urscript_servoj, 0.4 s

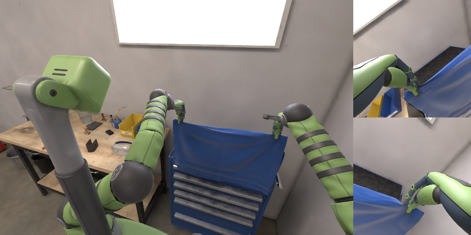R joints 86 49 124 101 -91 74 35, 578 -491 1323, 28 -5 -96, 94 -17 29, 0, tips 14 26 147, 26 40 142, 5 41 144. L joints -96 69 -111 104 -106 -52 143, 576 -17 1317, 28 -5 -96, -94 17 -28, 1, tips 15 -26 147, 23 -42 144, 7 -42 143. Torso joints 522. Camera -174 -262 1761, 83 29 -48, 33 -94 -1
servoj([1.4934, 0.8627, 2.1703, 1.7565, -1.5927, 1.2989, 0.6116]) # right
rq_move(255) # right
set_thumb([0.014, 0.026, 0.147]) # right
set_index([0.026, 0.040, 0.142]) # right
set_middle([0.005, 0.041, 0.144]) # right
servoj([-1.6746, 1.2106, -1.9296, 1.8069, -1.8567, -0.9048, 2.5036]) # left
rq_move(253) # left
set_thumb([0.015, -0.026, 0.147]) # left
set_index([0.023, -0.042, 0.144]) # left
set_middle([0.007, -0.042, 0.143]) # left
set_torso([0.522])

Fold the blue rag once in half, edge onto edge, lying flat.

servoj([1.4920, 0.9816, 2.0150, 1.9019, -1.7914, 1.1535, 0.7181]) # right
set_thumb([0.017, 0.057, 0.144]) # right
set_index([0.019, 0.028, 0.136]) # right
set_middle([0.005, 0.031, 0.138]) # right
servoj([-1.6248, 1.2146, -1.7368, 1.9437, -1.5935, -0.6801, 2.2549]) # left
rq_move(255) # left
set_thumb([0.017, -0.057, 0.144]) # left
set_index([0.017, -0.025, 0.134]) # left
set_middle([0.006, -0.033, 0.138]) # left
